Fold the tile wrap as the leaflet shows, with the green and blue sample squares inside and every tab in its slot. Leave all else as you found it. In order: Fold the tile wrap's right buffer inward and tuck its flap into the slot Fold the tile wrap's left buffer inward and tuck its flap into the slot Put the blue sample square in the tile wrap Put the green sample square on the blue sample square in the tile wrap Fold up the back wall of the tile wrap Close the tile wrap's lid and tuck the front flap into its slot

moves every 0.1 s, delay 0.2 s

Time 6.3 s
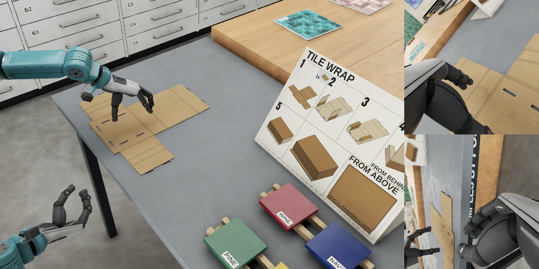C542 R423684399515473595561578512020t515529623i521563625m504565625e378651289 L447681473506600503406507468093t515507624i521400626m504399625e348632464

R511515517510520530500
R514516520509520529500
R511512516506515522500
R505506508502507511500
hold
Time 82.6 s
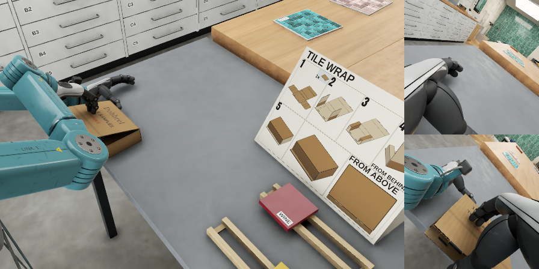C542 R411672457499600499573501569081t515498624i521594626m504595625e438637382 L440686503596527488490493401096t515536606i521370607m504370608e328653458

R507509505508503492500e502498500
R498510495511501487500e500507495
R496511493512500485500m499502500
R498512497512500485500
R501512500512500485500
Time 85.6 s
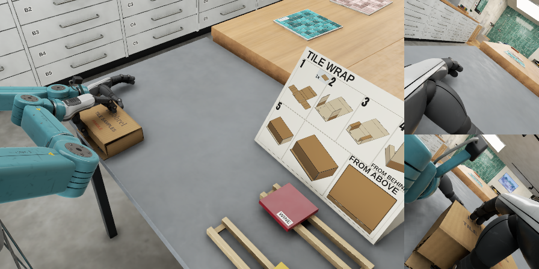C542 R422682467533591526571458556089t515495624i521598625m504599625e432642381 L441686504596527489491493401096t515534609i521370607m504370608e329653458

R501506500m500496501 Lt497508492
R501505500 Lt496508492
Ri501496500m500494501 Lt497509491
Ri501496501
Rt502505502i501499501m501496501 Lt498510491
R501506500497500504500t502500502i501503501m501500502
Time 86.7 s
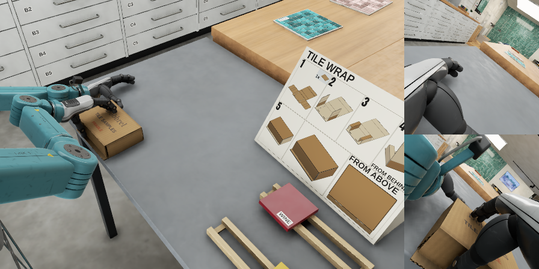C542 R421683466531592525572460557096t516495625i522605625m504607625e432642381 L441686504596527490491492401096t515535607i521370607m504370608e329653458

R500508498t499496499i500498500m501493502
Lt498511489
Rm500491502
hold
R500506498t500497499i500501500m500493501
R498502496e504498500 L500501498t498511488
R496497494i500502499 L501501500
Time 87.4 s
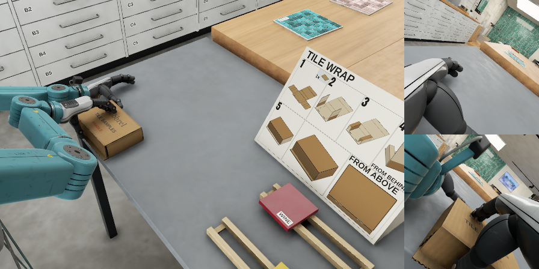C542 R420684466532591526572459556096t515490624i521605624m504608625e431643381 L441686504596527490491493401096t515536607i521370607m504370608e329653458

R494491494 L501498508t499510490
R492485493 L499491516t500507494
R496476487498500503500m500501500 L488479521t502501500
R501469480497500504500m500505499 L477469520t501500501
R503465477496500504500m500505499e519491494 L472464520t501499501
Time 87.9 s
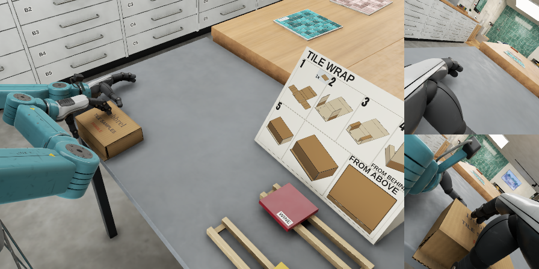C542 R418680463530593524573462557096t515487623i521603625m504602626e433642381 L441684507596527489490493401096t514537605i521370607m504370608e329651460

R503464477496500504500e517489497 L474465517e469468530
R503464477496500504500e515490498 L484478511e481477519
R503466479496500504500 L494493504e493491507
R503479487 Le500499501
R502492495m500501500
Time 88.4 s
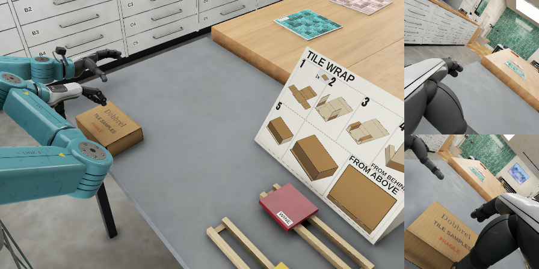C542 R418662451522596519575471560096t515487623i521603625m504607625e441638378 L429668516596527489491493401096t515537606i521370607m504370608e315638475

hold
hold
hold
hold
hold
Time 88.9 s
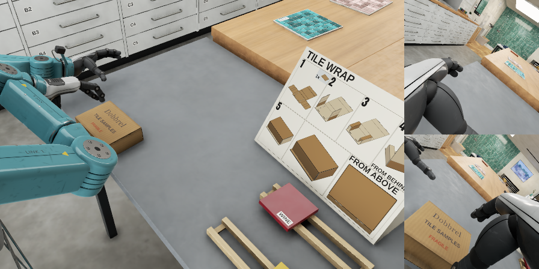C542 R418657448520597516575474560096t515487623i521603625m504608625e443636378 L429668516596527488490492401096t515537606i521370607m504370608e315637476

hold
hold
hold
hold
hold
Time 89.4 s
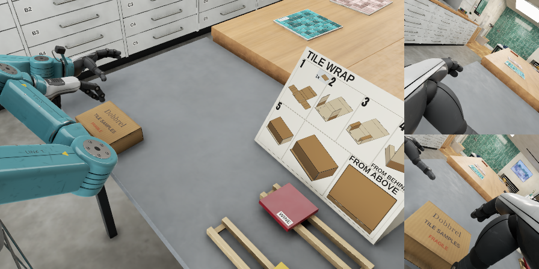C542 R419657448520597516575474560096t515487623i521603625m504608625e443636378 L429668516596527488490493401096t515537606i521370607m504370608e315637476

hold
hold
hold
hold
hold
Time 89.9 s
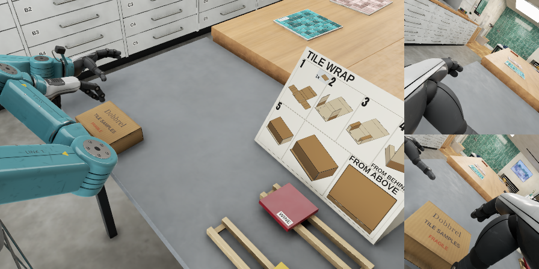C542 R419657448520597516575474560096t515487623i521603625m504608625e443636378 L429668516596527488490493401096t515537606i521370607m504370608e315637476

done
